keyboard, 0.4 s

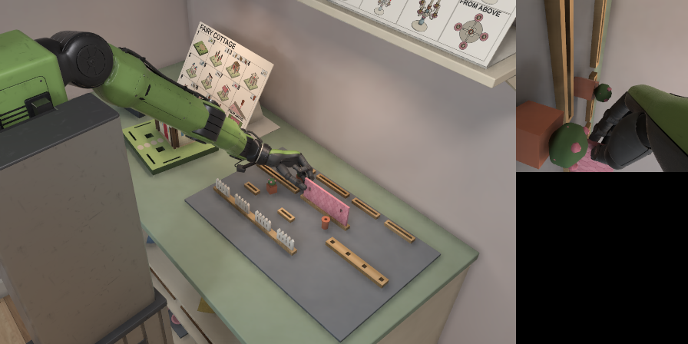R 147 976 1110, 60 42 -68, 76 0 66, 1, tips 15 39 125, 25 55 126, 6 55 125, -10 40 64. Base. Camera 1859, 1 64 77, 100 -1 0

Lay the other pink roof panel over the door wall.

> r5 l1 x1 thumb 0 2 -2 index -1 -2 -1 middle 0 -2 -1 ring 0 1 -3
